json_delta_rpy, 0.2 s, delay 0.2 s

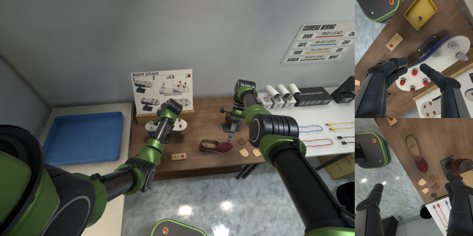R 673 -116 1089, 0 0 -100, 100 0 0, 126, tips 0 -75 146, 12 74 147, -12 74 147. L 625 246 1007, -2 -3 -100, 45 89 -4, 24, tips 0 21 145, 12 -20 147, -12 -20 147. Base. Camera 108 21 1841, 58 17 -80, 28 -96 0

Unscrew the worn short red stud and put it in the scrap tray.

{"left": {"position": {"x": 0.3, "y": -9.7, "z": -2.2}, "rotation": {"roll": 0.0, "pitch": 0.1, "yaw": -1.4}, "grip": 0.20}}
